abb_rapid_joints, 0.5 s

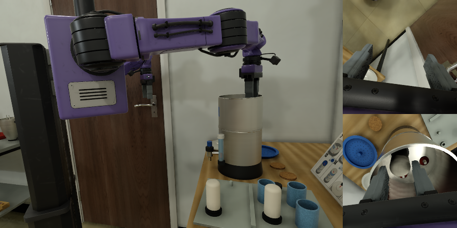R joints 94 14 90 55 55 114 67, 628 -91 314, 0 0 -100, -90 -44 0, 43. L joints 149 110 46 135 -35 -145 90, 325 385 312, 0 0 -100, 0 100 0, 94. Torso joints 845. Base. Camera 47 -699 398, 35 92 -17, 93 -37 -6
T_ROB_R: MoveAbsJ [94.5,14.1,89.6,55.3,55.3,113.9,67.3], vmax, fine, tool0;
T_ROB_R: g_MoveTo 43.5;
T_ROB_L: MoveAbsJ [148.7,110.4,46.2,135.5,-35.1,-145.3,89.8], vmax, fine, tool0;
T_ROB_L: g_MoveTo 94.0;
Set_torso [845.1];
Set_base [0.0,0.0,0.0];

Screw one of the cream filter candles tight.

T_ROB_R: MoveAbsJ [96.9,13.9,85.2,54.9,61.3,111.3,20.7], vmax, fine, tool0;
T_ROB_R: g_MoveTo 37.5;
